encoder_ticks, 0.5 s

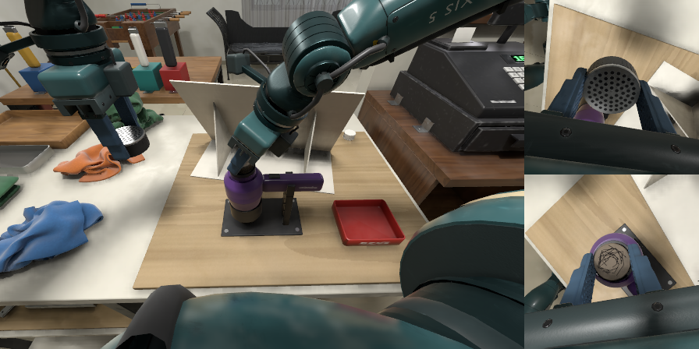R joints -25 143 40 134 -72 36 38, 384 -106 207, 39 32 -87, 64 -77 0, 38. L joints 139 14 -127 89 -41 77 126, 451 67 253, 0 1 -100, 96 -28 0, 56. Torso joints 319. Base. Camera 105 -31 451, 66 -27 -70, -38 -93 0
1766,3671,2504,3569,1227,2454,2477,38,3626,2212,605,3056,1578,2927,3480,56,319,0,0,2048

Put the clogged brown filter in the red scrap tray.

1757,3631,2560,3554,1256,2524,2452,29,3626,2212,604,3057,1577,2925,3481,47,320,0,0,2048
